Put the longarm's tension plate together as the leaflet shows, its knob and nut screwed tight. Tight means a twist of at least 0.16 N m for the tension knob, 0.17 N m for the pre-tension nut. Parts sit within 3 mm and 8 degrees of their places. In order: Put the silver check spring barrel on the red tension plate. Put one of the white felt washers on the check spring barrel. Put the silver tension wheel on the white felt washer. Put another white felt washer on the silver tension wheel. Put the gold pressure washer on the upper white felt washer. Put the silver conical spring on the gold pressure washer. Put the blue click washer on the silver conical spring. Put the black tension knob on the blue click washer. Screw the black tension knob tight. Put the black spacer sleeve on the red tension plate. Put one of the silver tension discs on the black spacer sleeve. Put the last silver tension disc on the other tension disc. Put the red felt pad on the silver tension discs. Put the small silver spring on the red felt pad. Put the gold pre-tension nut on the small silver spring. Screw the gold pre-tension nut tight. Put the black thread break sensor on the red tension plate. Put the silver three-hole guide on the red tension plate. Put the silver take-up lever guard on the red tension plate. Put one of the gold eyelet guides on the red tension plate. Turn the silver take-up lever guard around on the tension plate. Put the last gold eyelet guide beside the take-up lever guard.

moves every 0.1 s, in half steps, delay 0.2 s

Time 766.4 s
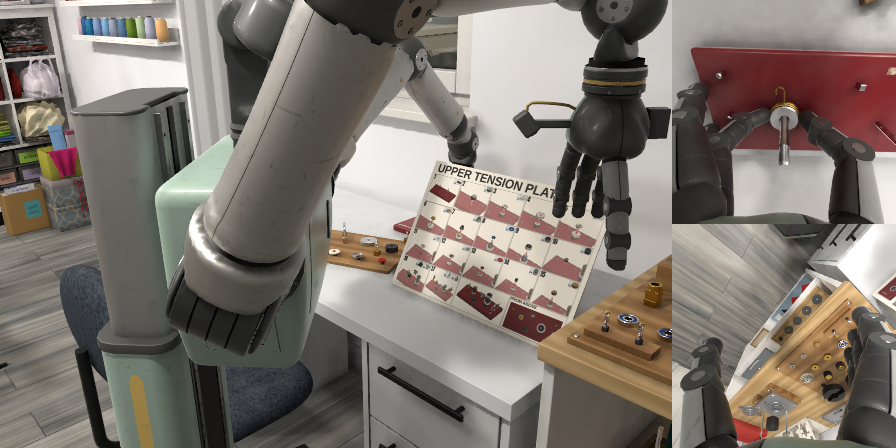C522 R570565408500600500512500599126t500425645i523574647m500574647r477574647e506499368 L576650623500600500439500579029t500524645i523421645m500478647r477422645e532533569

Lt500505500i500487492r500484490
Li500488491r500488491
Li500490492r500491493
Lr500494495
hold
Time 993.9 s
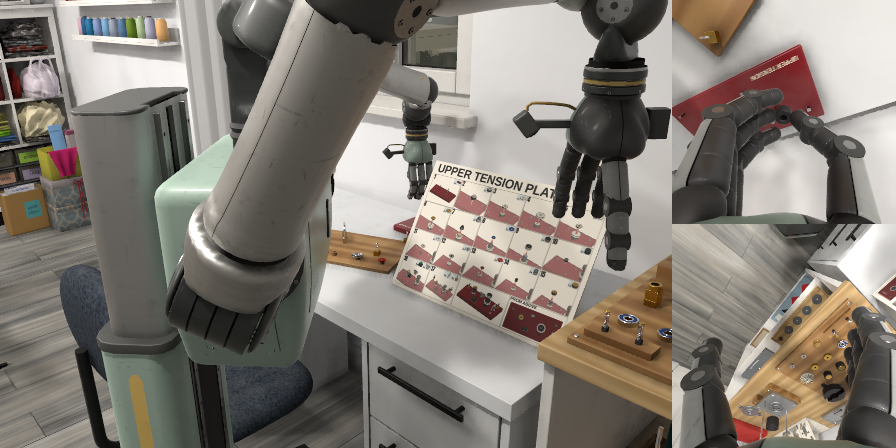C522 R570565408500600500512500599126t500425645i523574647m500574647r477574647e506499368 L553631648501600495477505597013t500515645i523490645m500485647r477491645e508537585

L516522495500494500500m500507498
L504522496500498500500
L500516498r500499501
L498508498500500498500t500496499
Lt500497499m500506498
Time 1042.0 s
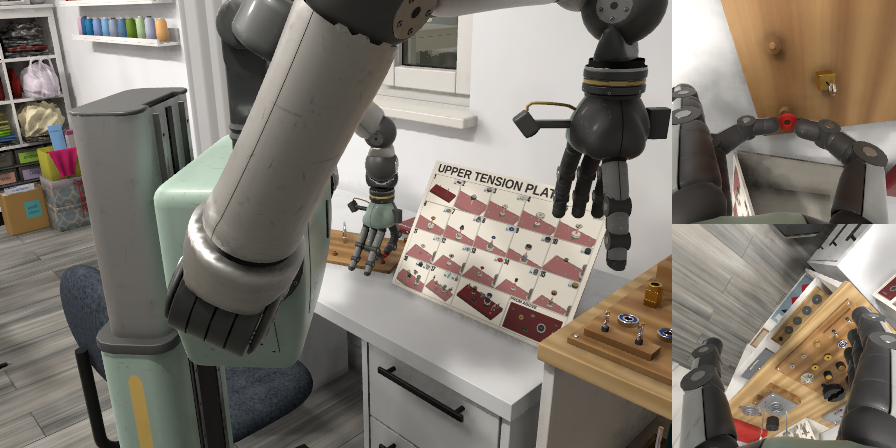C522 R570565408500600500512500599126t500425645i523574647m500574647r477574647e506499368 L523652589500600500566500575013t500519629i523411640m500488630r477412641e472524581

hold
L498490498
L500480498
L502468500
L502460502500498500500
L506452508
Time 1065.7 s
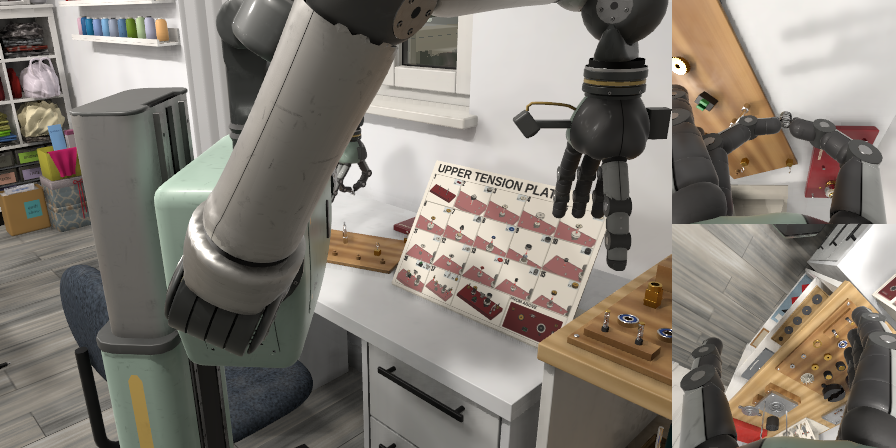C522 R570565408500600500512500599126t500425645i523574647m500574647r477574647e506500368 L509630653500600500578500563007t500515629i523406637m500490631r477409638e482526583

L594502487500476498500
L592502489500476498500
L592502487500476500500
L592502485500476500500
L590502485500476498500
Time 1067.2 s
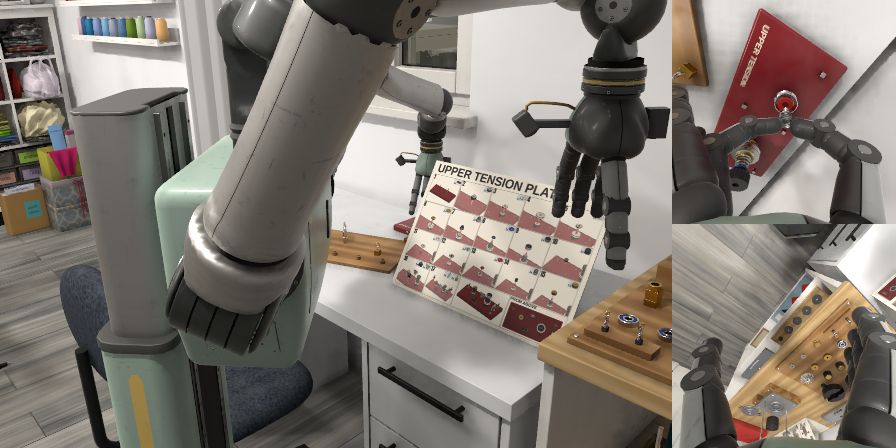C522 R570565408500600500512500599126t500425645i523574647m500574647r477574647e506499368 L560639646500600500541500591007t500515630i523406637m500490630r477410638e513542585

L498500500
L498502500
L498504498
L498506498
L498510498
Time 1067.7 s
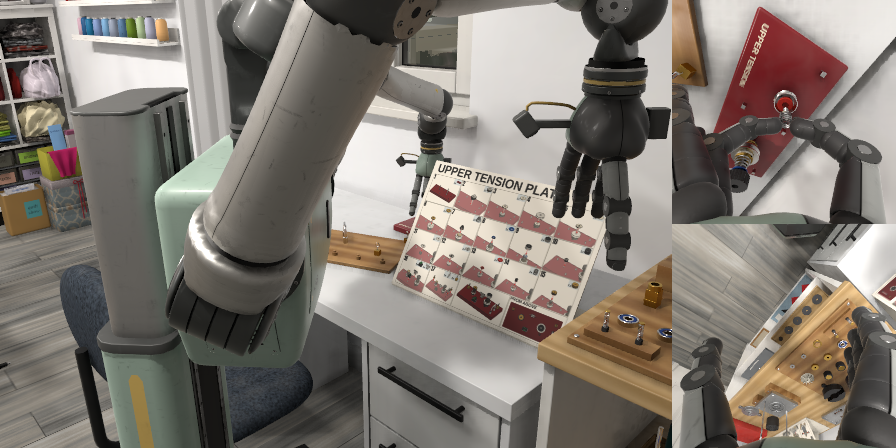C522 R570565408500600500512500599126t500425645i523574647m500574647r477574647e506499368 L560639646500600500541500591007t500515630i523406637m500491630r477410638e513542585

L496512498
L496514498
L498512498
L498510498
L498510498
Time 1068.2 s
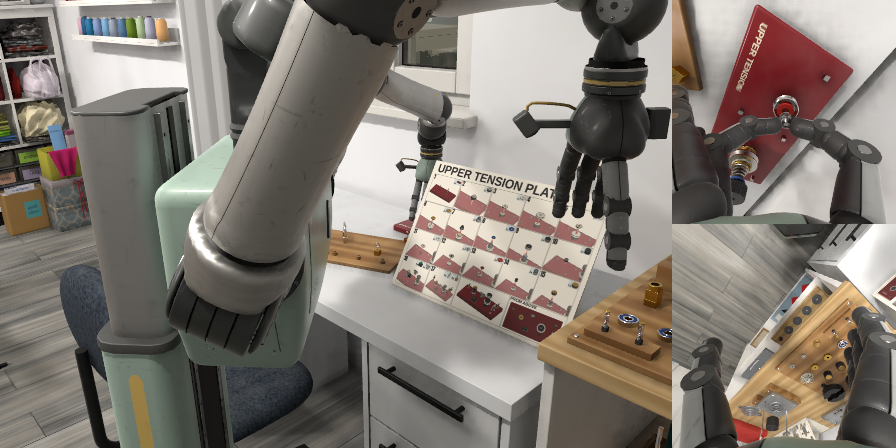C522 R570565408500600500512500599126t500425645i523574647m500574647r477574647e506499368 L560643646500600500541500591007t500515630i523406637m500490630r477410638e513544586

L498506498
L498504498
hold
hold
hold
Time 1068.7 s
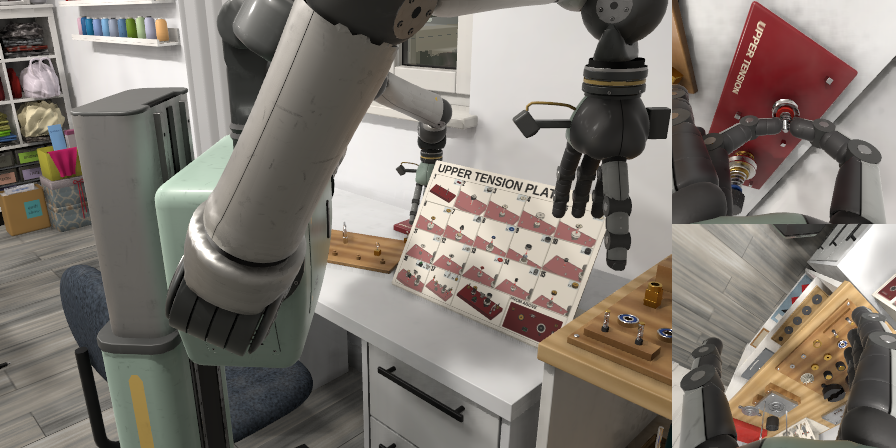C522 R570565408500600500512500599126t500425645i523574647m500574647r477574647e506499368 L560646646500600500541500591006t500514630i523406637m500491630r477410638e514545587

hold
Lm500502499
Lt500504506i500503502m500496505r500502502
Lt500522516i500508505m500475517r500507505
Lt500547518i500512507m500462520r500513507
Lt500551510i500513507m500445510r500514507
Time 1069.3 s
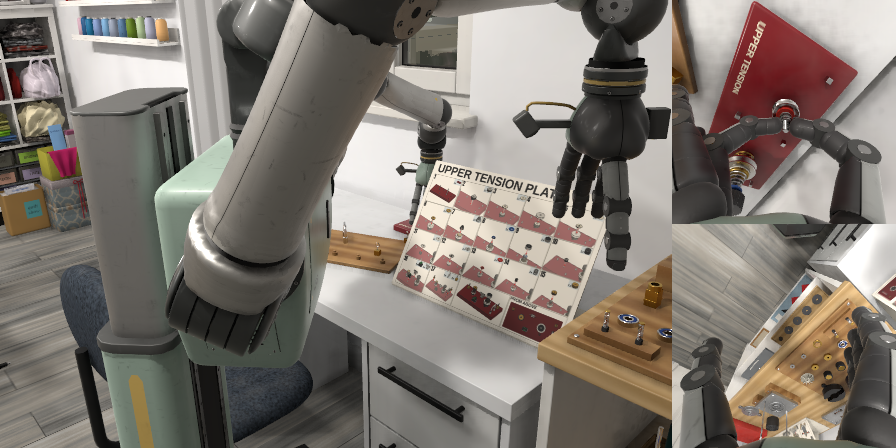C522 R570565408500600500512500599126t500425645i523574647m500574647r477574647e506499368 L560646646500600500541500591007t500515630i523407637m500490631r477410638e514545587

Lt500541500i500512505m500461500r500510504
Lt500524496i500509503
Lm500489497
hold
L498496498t500498499i500502500m500501499r500502500
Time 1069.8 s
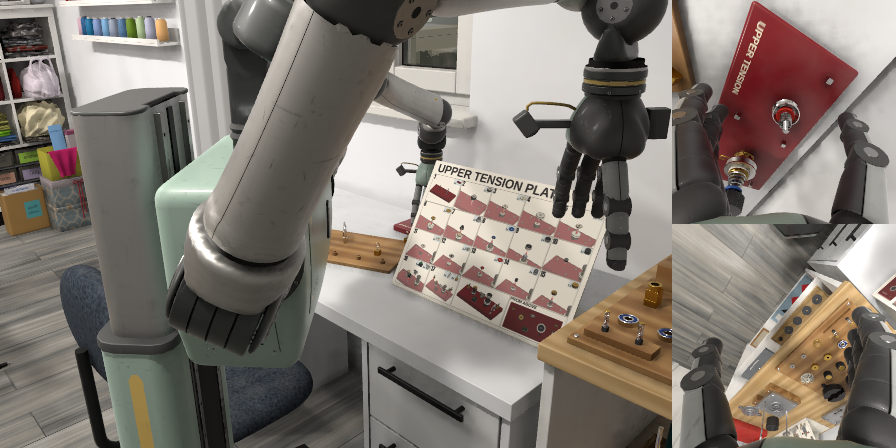C522 R570565408500600500512500599126t500425645i523574647m500574647r477574647e506499368 L560646646500600500541500591120t500570646i523425646m500433648r477426646e514545587

L498490498t500493500i500505500m500507500r500505500
L498480498500498500500t500490500i500508500m500510500r500508500
L498466498500496500500t500490500i500510500m500510500r500510500
L496456498500496500500t500491500i500510500m500510500r500510500
L494450496500492500500t500493500i500511500m500511500r500510500
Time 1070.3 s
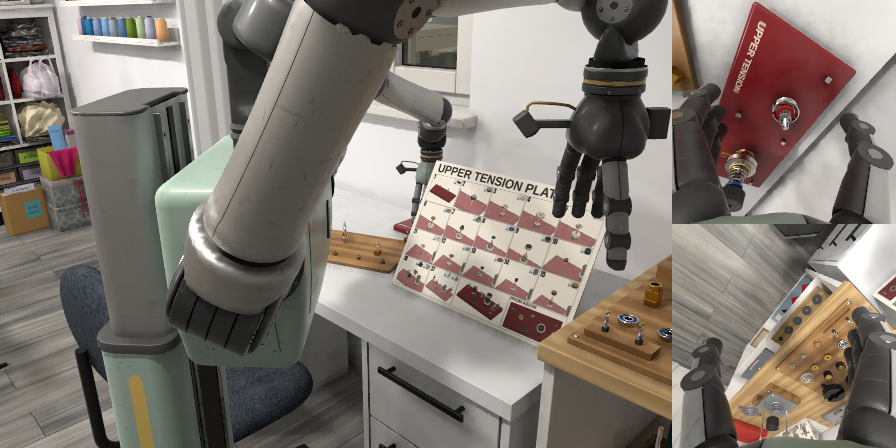C522 R570565408500600500512500599126t500425645i523574647m500574647r477574647e506499368 L560644646500600500541500591116t500568645i523432647m500435647r477432647e513545586

L488454496500486500500t500494500i500511500m500511500r500511500
L476466495500476500500t500495499i500511500m500511500r500511500
L468480493500466500500t500494499i500511500m500511500r500511500
L464488491500462500500t500493499i500511500m500511500r500511500
L462490491500462500500t500492500i500511500m500512500r500512500
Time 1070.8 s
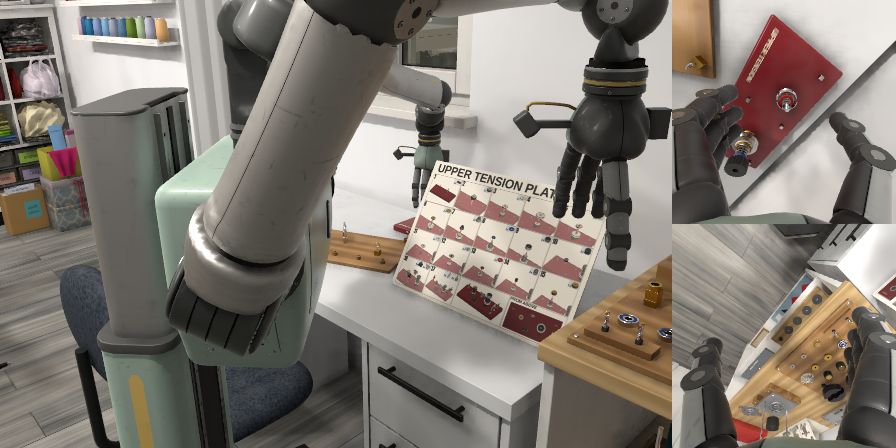C522 R570565408500600500512500599126t500425645i523574647m500574647r477574647e506499368 L558633645500600500530500596088t500557646i523449647m500451647r477448647e510539585

L462490491500462500500t500491500i500512500m500512500r500512500
L462492491500462500500t500490500i500512500m500511500r500512500
L462492491500462500500t500490500i500506500m500505500r500506500
L464492491500462502500t500490500i500505500m500504500r500505500
L464492493500462502500t500490500i500504500r500504500
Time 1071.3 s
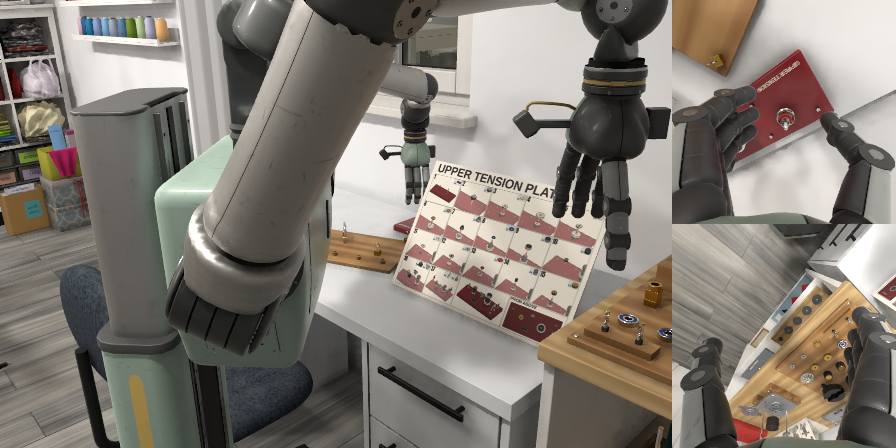C522 R570565408500600500512500599126t500425645i523574647m500574647r477574647e506499368 L548631644500600500494500600061t500546645i523466647m500468647r477466647e499537588

L462492493500462500500t500489500
L460492493500462500500t500497499m500503499r500503499
L460490491500462500500t500499500m500501500r500501500
L462490491500462500500t500498500
L462490493500462500500i500501500r500501500
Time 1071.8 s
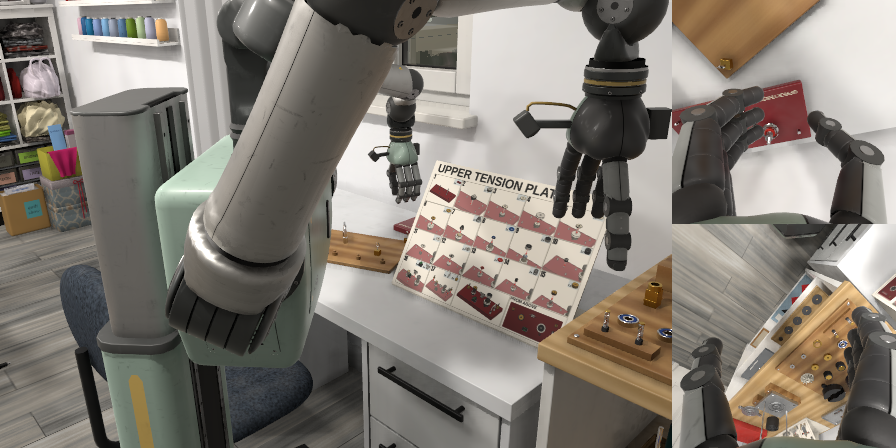C522 R570565408500600500512500599126t500425645i523574647m500574647r477574647e506500368 L539630642500600500459500591044t500533645i523472647m500472647r477472647e488537589

L462492493500462500500t500492499i500504499m500503499r500504499
L464492493500462500500t500498500i500500499m500499500r500500499
L462492493500462500500t500499500i500499500m500499500r500499500
L460492493500462500500e476486491
L462494493498462500500e478486491
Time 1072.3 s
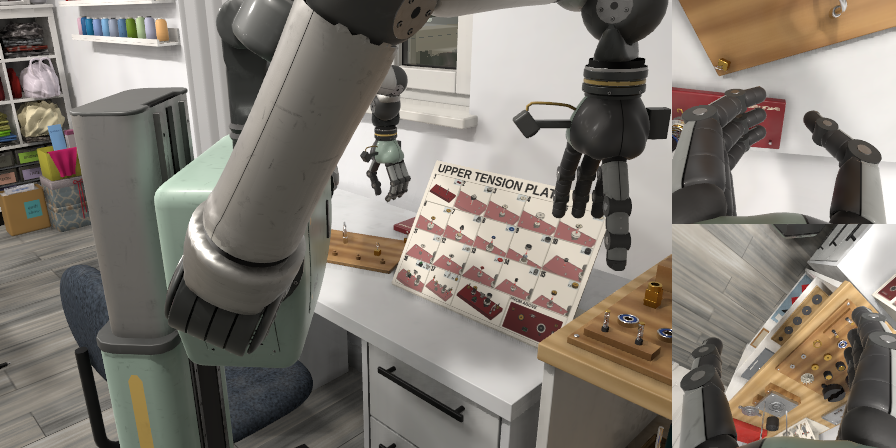C522 R570565408500600500512500599126t500425645i523574647m500574647r477574647e506500368 L529628641500600500429500571038t500529645i523474646m500474646r477474646e477536589

L460496493498462500500
L458502491500462500500
L454504492500462500500
L454504492500464500500
L452504492500462500500
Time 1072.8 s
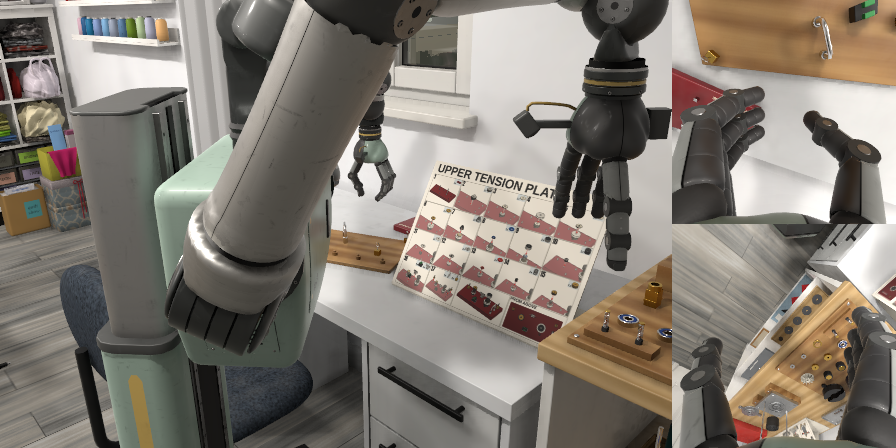C522 R570565408500600500512500599126t500425645i523574647m500574647r477574647e506499368 L518627639500600500409500540040t500530645i523472646m500472647r477472646e468534587

L454504492500462500500
L454506492500462500500
L452506492500462500500
L450504492500462500500
L452502492500462500500
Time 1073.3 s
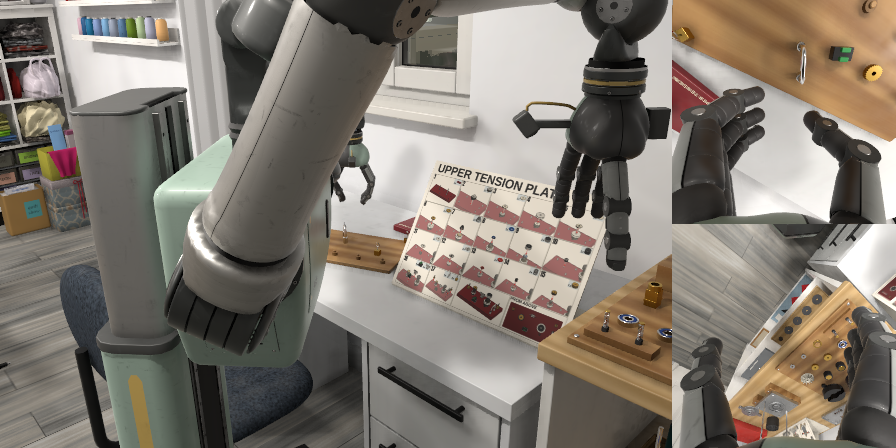C522 R570565408500600500512500599126t500425645i523574647m500574647r477574647e506499368 L506629638500600500400500506040t500530645i523472646m500472647r477472646e457536585

L452504492500462500500
L452506492500462500500
L452504494500462500500
L452504494500464500500
L450504494500462500500
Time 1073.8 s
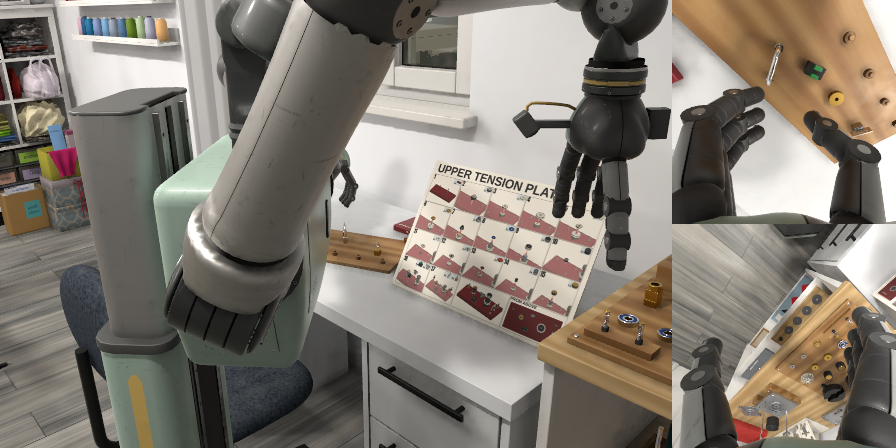C522 R570565408500600500512500599126t500425645i523574647m500574647r477574647e506499368 L493631636500600500405500469040t500530645i523472646m500472647r477472646e447538581

L452506492500462500500e479492483
L452506492500462500500e483486483
L454508494500462500500
L458514493500462500500
L466528495500466500500
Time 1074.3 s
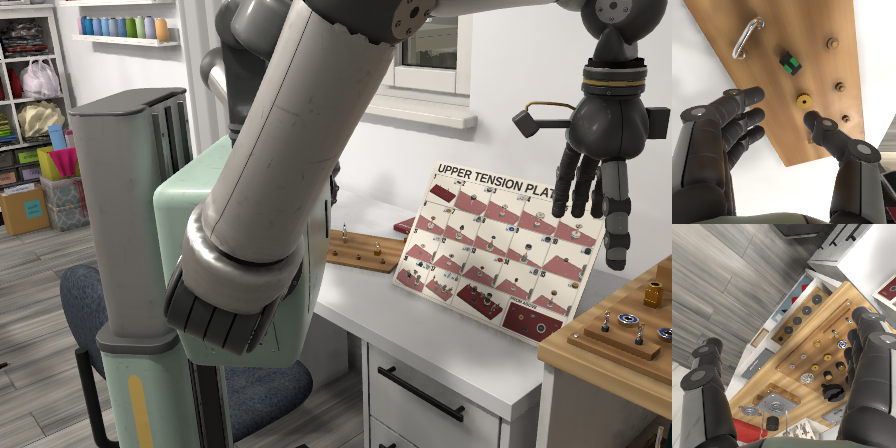C522 R570565408500600500512500599126t500425645i523574647m500574647r477574647e506499368 L480633635500600500422500438040t500530645i523472646m500472647r477472646e439537577

L476540495500472500500
L486544496500476500500
L492542498500482500500
L496534498500488500500
L496522498500492500500
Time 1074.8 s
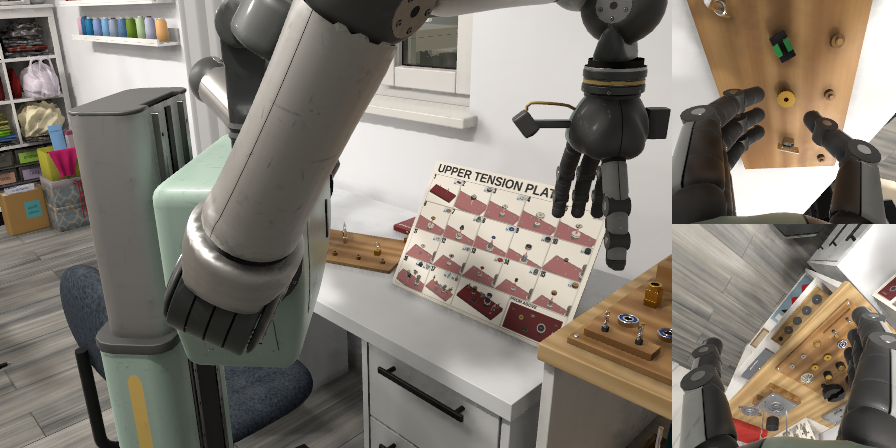C522 R570565408500600500512500599126t500425645i523574647m500574647r477574647e506499368 L473642634500600500444500417040t500530645i523472646m500472647r477472646e434543576

L496508498
L498500498502498500500
hold
hold
L498502498
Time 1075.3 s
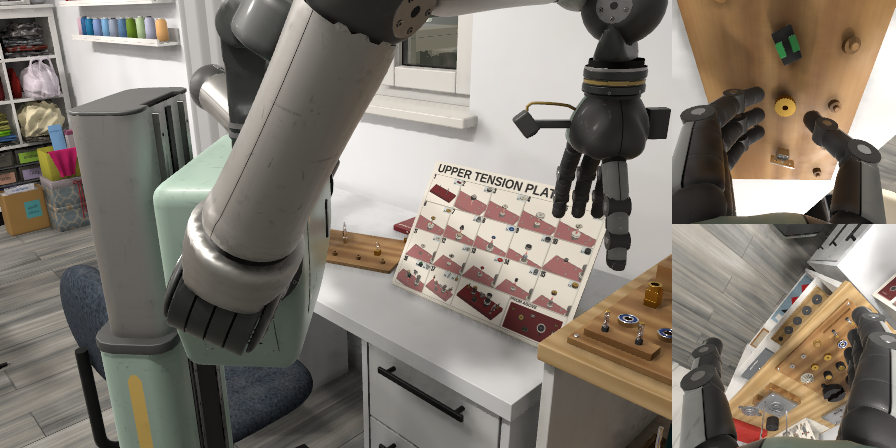C522 R570565408500600500512500599126t500425645i523574647m500574647r477574647e506499368 L472647634500600500450500414040t500530645i523472646m500472647r477472646e433546577

L498508496
L498516496
L498520496
L498518496
L498512496
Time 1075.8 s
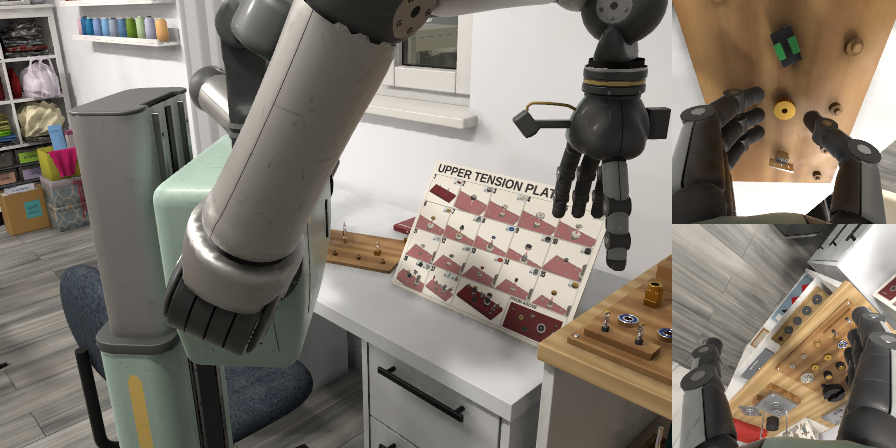C522 R570565408500600500512500599126t500425645i523574647m500574647r477574647e506499368 L472649633500600500450500414040t500530645i523472646m500472647r477472646e433547577

L498504498
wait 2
Lt500497500i500503500m500503500r500503500
Lt500494500i500507500m500507500r500506500
Lt500490500i500510500m500510500r500509500
Lt500499500i500501500m500501500r500501500
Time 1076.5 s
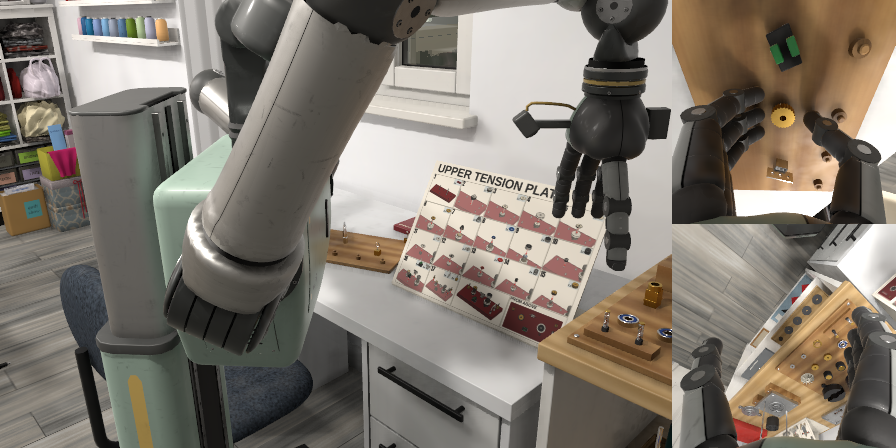C522 R570565408500600500512500599126t500425645i523574647m500574647r477574647e506499368 L472652633500600500450500414039t500529645i523473646m500473647r477473646e433549578

Lt500495499i500502500m500502500r500502500
Lt500491498i500504499m500504499r500504499
Lt500489497i500506499m500507499r500506499
Lt500502501i500502500m500501500r500501500
Lt500502501i500498501
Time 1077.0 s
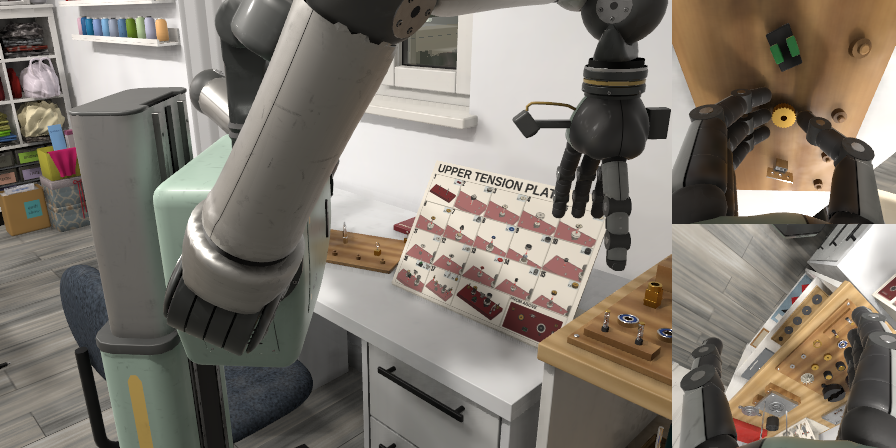C522 R570565408500600500512500599126t500425645i523574647m500574647r477574647e506499368 L472652633500600500450500414024t500521644i523480646m500480647r477479646e433549578

Lt500498500i500499500m500503499r500499500
Lt500492497i500503499m500504498r500503499
Lt500490497i500505499m500506498r500504499
Li500504499
Lm500509498r500503500
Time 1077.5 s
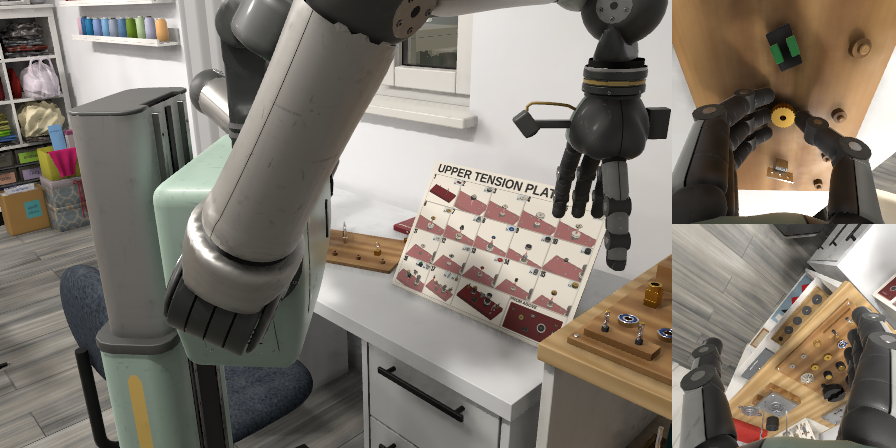C522 R570565408500600500512500599126t500425645i523574647m500574647r477574647e506499368 L472652633500600500450500414022t500519644i523482646m500480647r477482646e433549578

Li500502500m500510498
Li500502500m500511497r500502500
hold
Lt500493498
hold
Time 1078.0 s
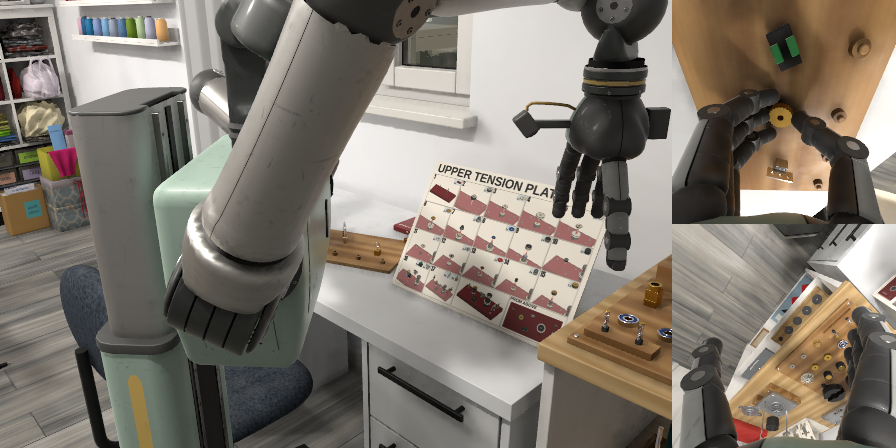C522 R570565408500600500512500599126t500425645i523574647m500574647r477574647e506499368 L472652633500600500450500414020t500516644i523487645m500479647r477486645e433548578

hold
hold
L500500500t500494498m500511497
Lt500495499m500510498
Lm500509498
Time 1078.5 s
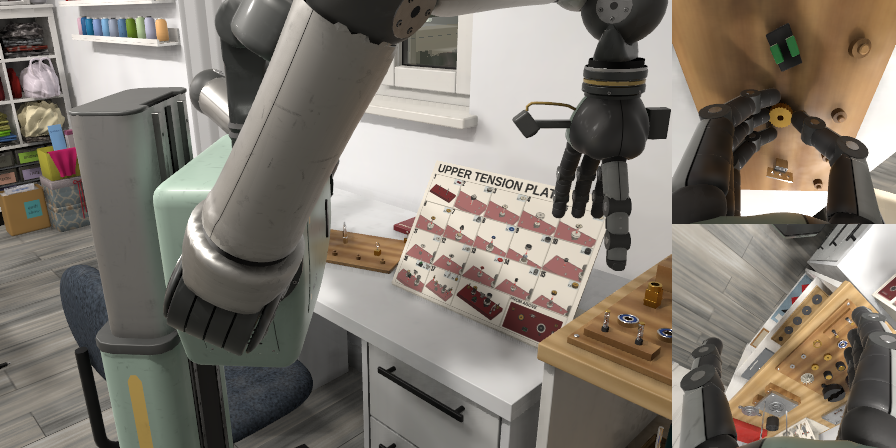C522 R570565408500600500512500599126t500425645i523574647m500574647r477574647e506499368 L472652633500600500450500414020t500516644i523488645m500479647r477487645e433548578

Lt500495499
Lt500496498i500499500m500508498r500499500
Lt500497499i500498501m500507499r500498501
L498498498t500498500
L498494496t500497499m500506498
L498490496
L500486498t500497499i500499500r500499500
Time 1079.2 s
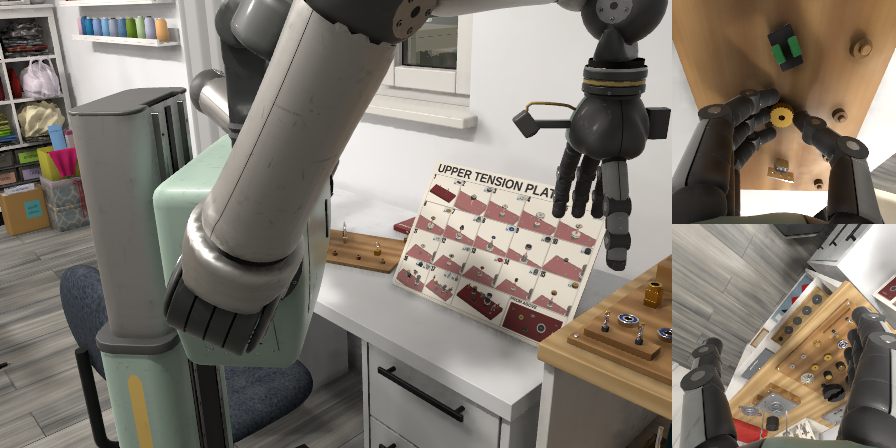C522 R570565408500600500512500599126t500425645i523574647m500574647r477574647e506499368 L472652633500600500450500414021t500518645i523486646m500480647r477485646e433548578

L500486500t500498499
L498490500i500499500m500505499
L498494498t500497499m500506499
L498496498t500495498i500501499m500507498r500501499
Lt500494498
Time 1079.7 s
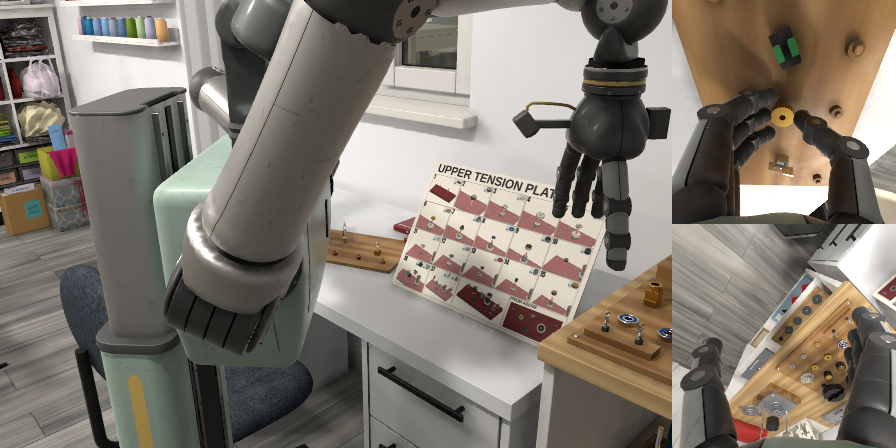C522 R570565408500600500512500599126t500425645i523574647m500574647r477574647e506499368 L472650633500600500450500414021t500519645i523485646m500480647r477484646e433547577

Lr500501500
Lt500492498i500501500m500508498r500501500
L498490498t500492497i500502500m500509497r500502500
L500482498i500501500
L500468498t500494498m500508497r500501500
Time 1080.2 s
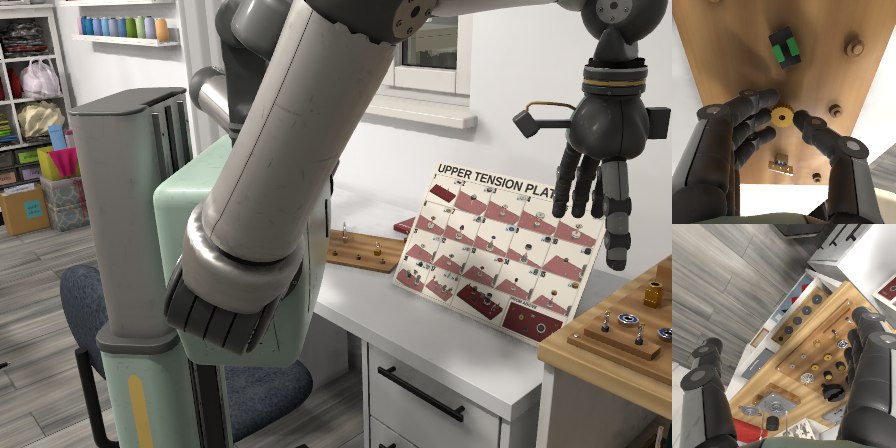C522 R570565408500600500512500599126t500425645i523574647m500574647r477574647e506499368 L472650633500600500450500414020t500518645i523486645m500480647r477485645e433547577

L504458498500498500500t500496499i500499500m500508498r500499500
L510452500t500497500m500508498
L524454503500496500500t500498500i500499501m500507498
L548464510500494500500i500499501r500499501
L573474514500494500500t500498499i500499501r500498501e555482526
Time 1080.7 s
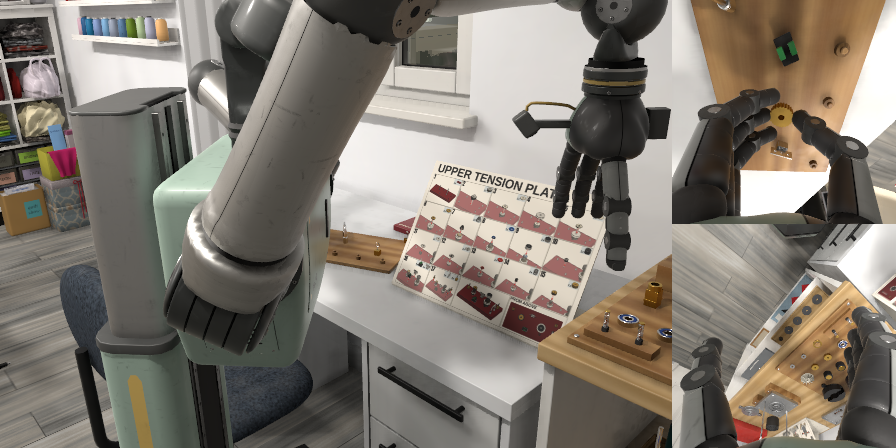C522 R570565408500600500512500599126t500425645i523574647m500574647r477574647e506499368 L473641633500600500450500413021t500518645i523487645m500479647r477486645e433543576

L583480515498492500500i500499500m500506498e565482530
L585482515500492500500t500499499i500499500m500505499
L587482515500492500500r500499500e567494530
L587484515500492500500t500498499e573488526
L587484515500492498500t500495499m500506499r500501500e575494525
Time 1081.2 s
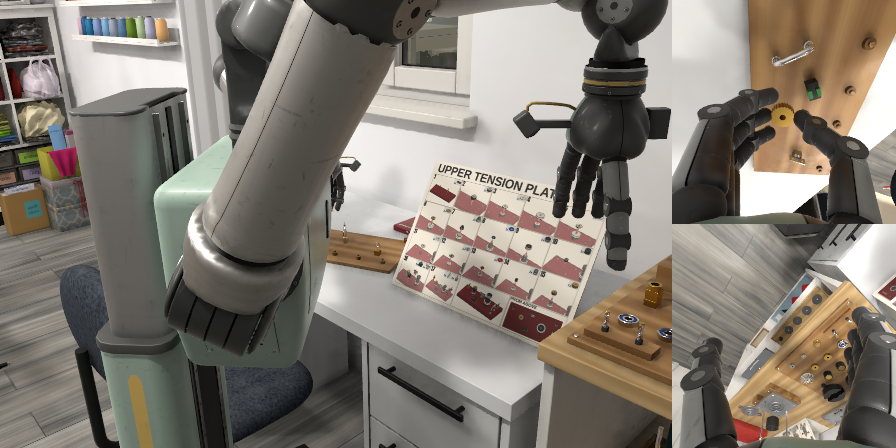C522 R570565408500600500512500599126t500425645i523574647m500574647r477574647e506500368 L492634637500600500456500410021t500519645i523485646m500480647r477484646e447539582

L587484515502492498500t500494498i500501500m500506498e577494519
L589486515502492500500t500493498e579498517
L588488511500492500500t500495499e583500515
L588492509500492498500t500496499e582504513
L588496507502492498500t500498499m500506498r500499500e580516511
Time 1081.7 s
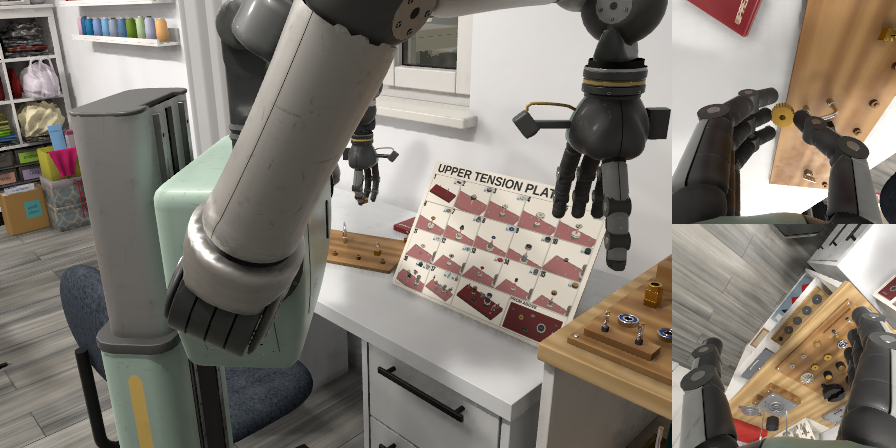C522 R570565408500600500512500599126t500425645i523574647m500574647r477574647e506500368 L517630641499600500463500407021t500518645i523485646m500480647r477485646e468537588

L584498505502492500500i500499500e578524511
L580498505500492500500t500499499m500505498e580526509
L574500505500492500500t500498500e578524503
L566502506502492498500t500496499m500506499e574520497
L562500506502494498500t500493498i500502500m500507499r500502500
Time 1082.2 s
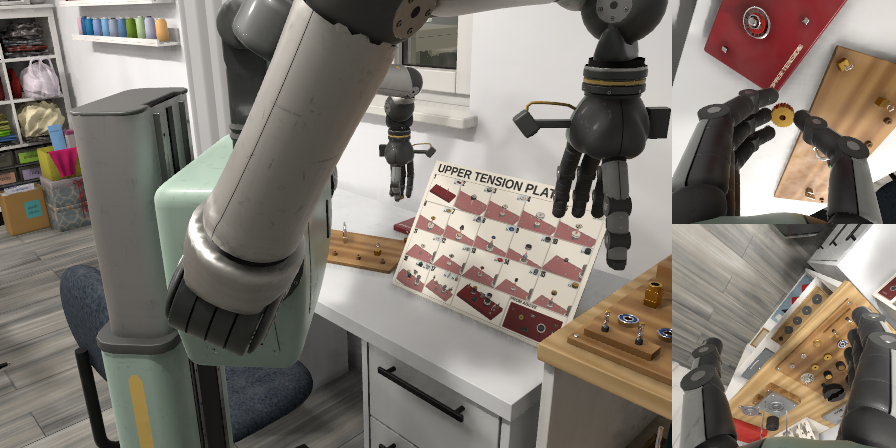C522 R570565408500600500512500599126t500425645i523574647m500574647r477574647e506499368 L541630643500600499470499404021t500519645i523485646m500481647r477484646e490541591

L560500506500494498500
L554506506500494500500t500495498i500501500m500506498r500501500
L538520505t500497499i500499500m500506498r500499500
L516528501t500498500
L502524500t500499500m500505498
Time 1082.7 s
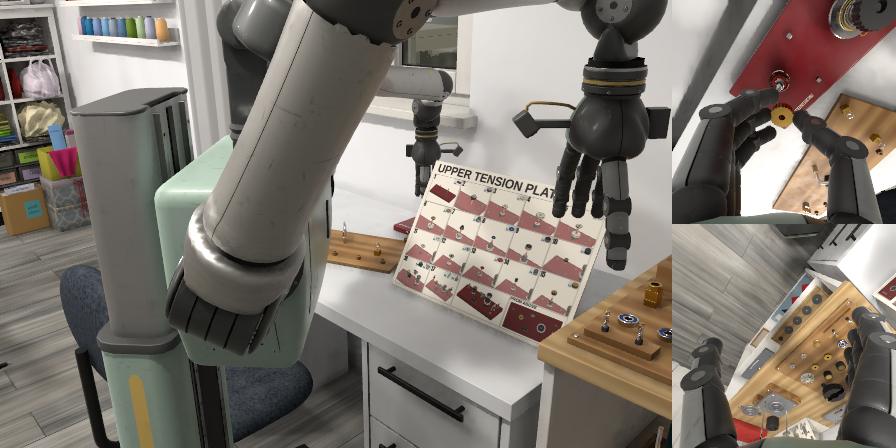C522 R570565408500600500512500599126t500425645i523574647m500574647r477574647e506499368 L558631645500600499477499403020t500518645i523486646m500480648r477486646e510545588

L498516500i500499500r500499500
L496508498
Li500499500m500504499r500499500
hold
hold
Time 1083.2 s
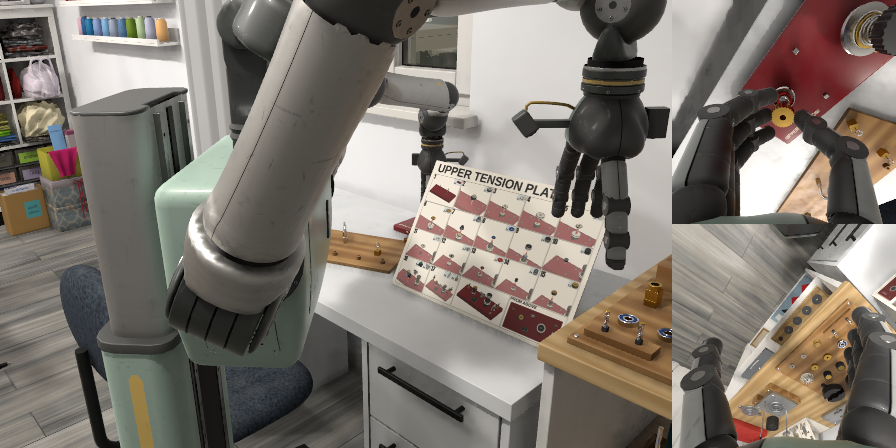C522 R570565408500600500512500599126t500425645i523574647m500574647r477574647e506499368 L561637646500600500477499403021t500519645i523485646m500481647r477484646e513549588

hold
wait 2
L496496496
hold
L496496498
hold
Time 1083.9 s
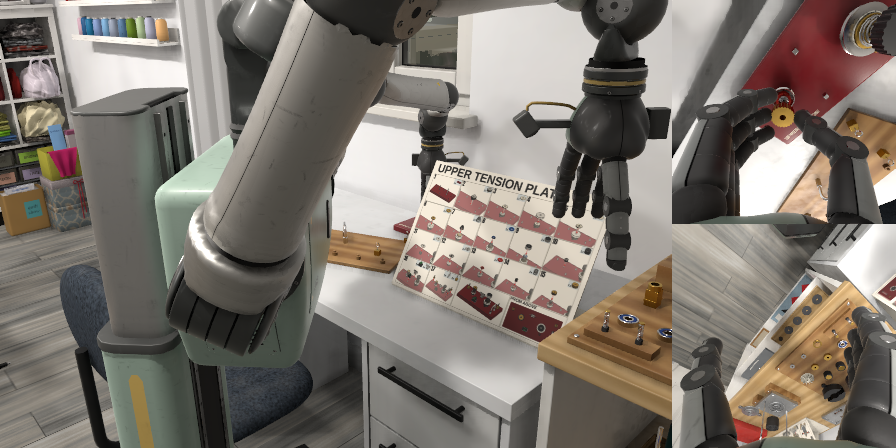C522 R570565408500600500512500599126t500425645i523574647m500574647r477574647e506499368 L561637646500600500477500403021t500519645i523484646m500480647r477484646e513549588

hold
L498498498
hold
L496502496
L496504496
L496502498
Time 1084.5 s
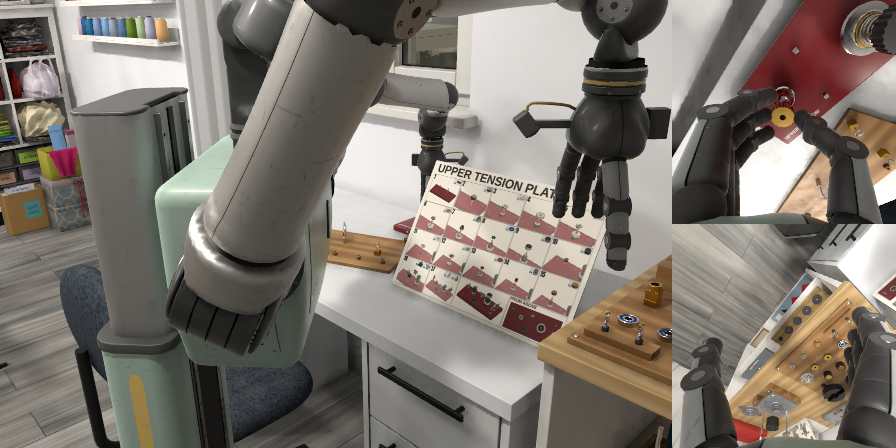C522 R570565408500600500512500599126t500425645i523574647m500574647r477574647e506499368 L561637646500600500477500403021t500519645i523484646m500480647r477484646e513549588

hold
hold
L498498498500508500500
L498498498500518500500
L496498498500530498500
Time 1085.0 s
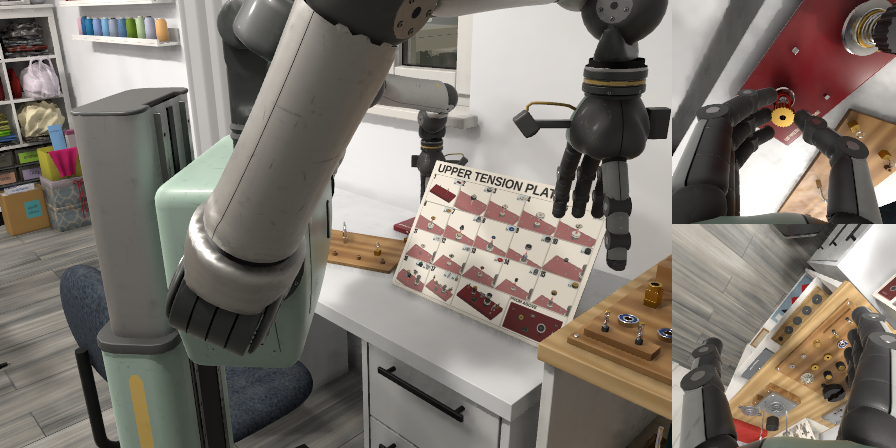C522 R570565408500600500512500599126t500425645i523574647m500574647r477574647e506499368 L561638646500600500476500403021t500519645i523484646m500480647r477484646e512549588

L498498498500542498500
L496498498500554500500
L498498498500564500500
L498498498502566500500
L498498498502566500500
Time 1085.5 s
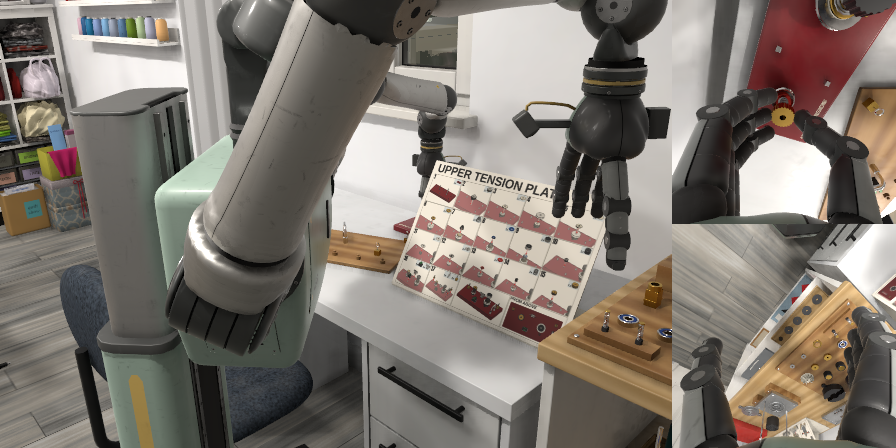C522 R570565408500600500512500599126t500425645i523574647m500574647r477574647e506499368 L561639646500600499441499419021t500519645i523484646m500480647r477484646e512548588

L496498498500568500500
L496498498500568500500
L496498498500566498500
L496498496500566498500
L496498498500568500500
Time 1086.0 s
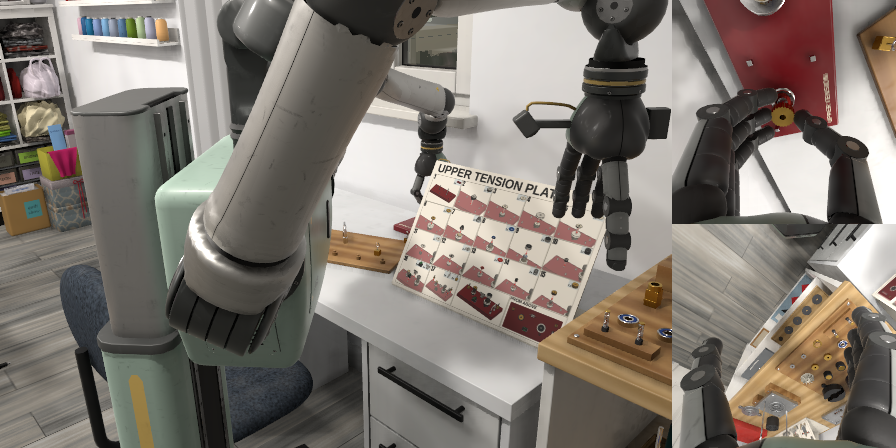C522 R570565408500600500512500599126t500425645i523574647m500574647r477574647e506499368 L561639646500600500405500470021t500519645i523484646m500480647r477484646e513544586

L498498498500568500500
L498498496500566500500
L496498496500566500500
L496500498500568500500
L498498500500568500500
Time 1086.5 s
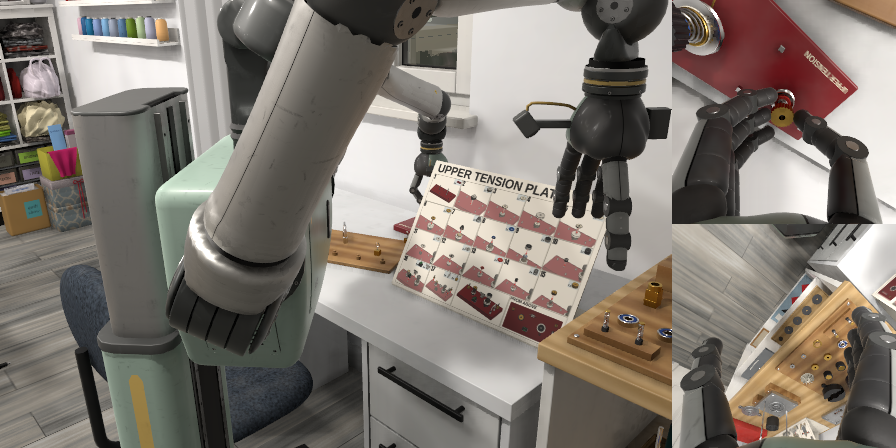C522 R570565408500600500512500599126t500425645i523574647m500574647r477574647e506499368 L561639646500600500405500532022t500519645i523484646m500480648r477484646e514541585

L498498500500568500500
L496498498500566500500
L496496498500566500500m500504499
L498496498500566500500
L498496498502558498500
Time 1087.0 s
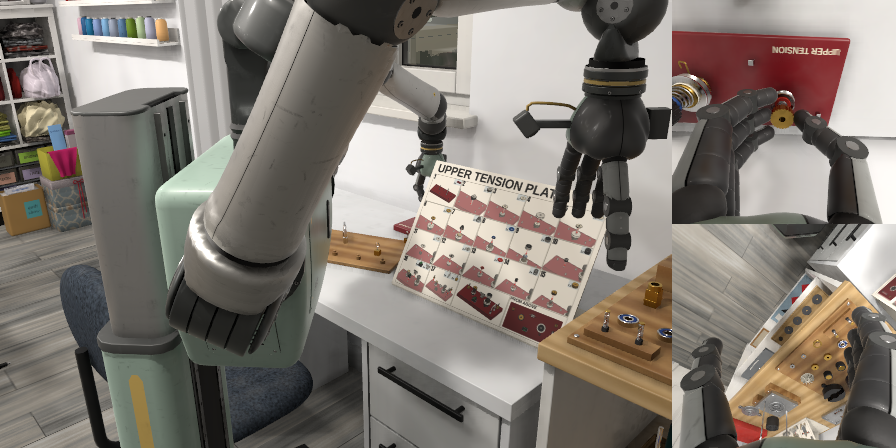C522 R570565408500600500512500599126t500425645i523574647m500574647r477574647e506499368 L560640646499600500443500582021t500519645i523484646m500480648r477484646e516538582

L500498498500548498500
L500496498500534500500
L500496498500524500500
hold
hold
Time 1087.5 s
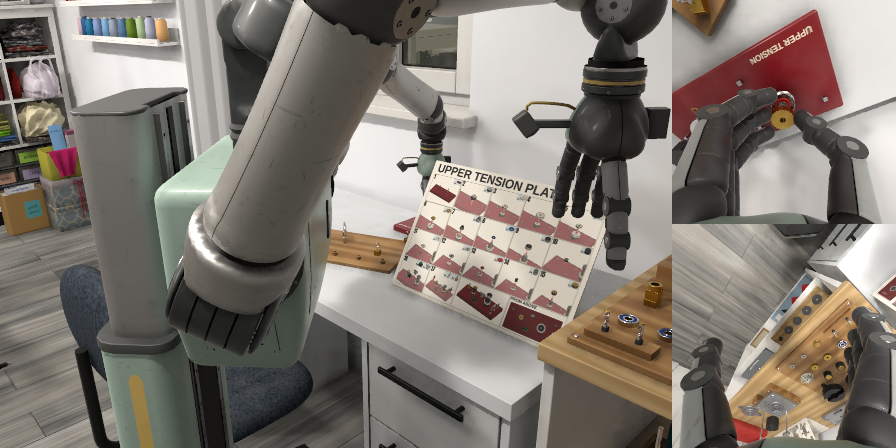C522 R570565408500600500512500599126t500425645i523574647m500574647r477574647e506499368 L560640646500600500485500599021t500519645i523484646m500480648r477484646e518536581

hold
L498498498
hold
L500498498
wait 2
L498498498500512500500
L498500496500524500500
L498500496500536500500
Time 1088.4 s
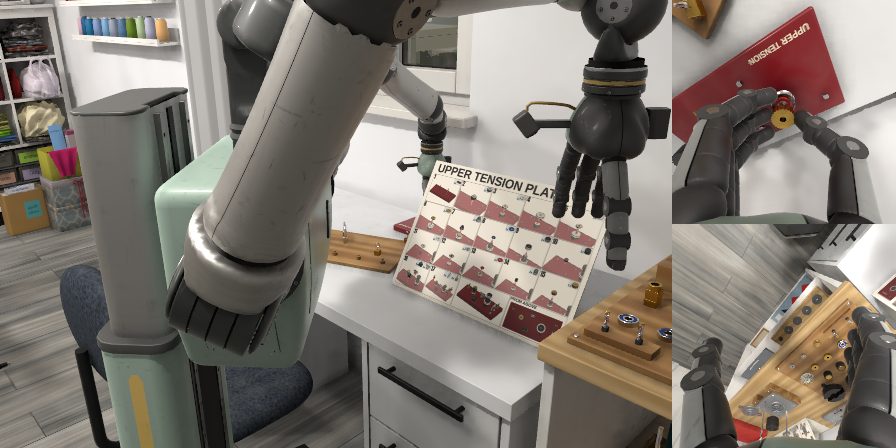C522 R570565408500600500512500599126t500425645i523574647m500574647r477574647e506499368 L561640646500600500488500599021t500519645i523484646m500480647r477484646e518536580

L498498498500550500500t500497499m500504499
L498498498500566500500t500496499
L498498498500578498500i500501500r500501500
L500498498500582498500t500495498
L500500498500584500500
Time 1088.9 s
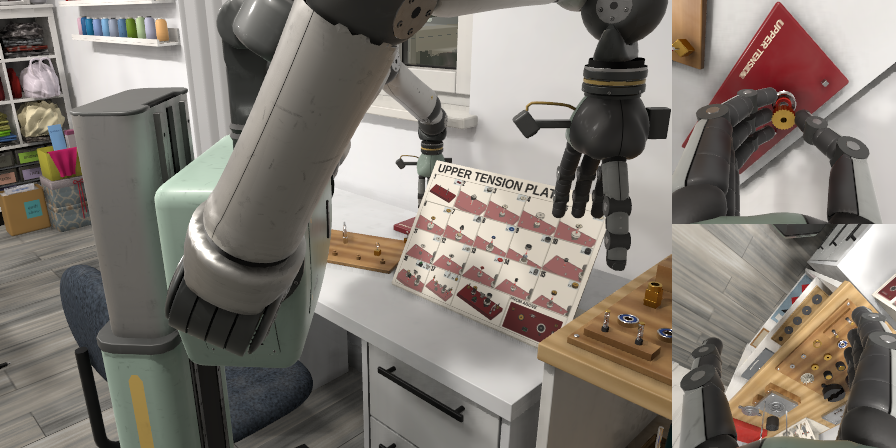C522 R570565408500600500512500599126t500425645i523574647m500574647r477574647e506500368 L560640646499600500528500596021t500520645i523484646m500481647r477484646e520536579

L500498498500586500500e526508489
L500498496500586500500
L498498496500586498500t500496499
L498498496500584498500
L496498496500586500500m500505499
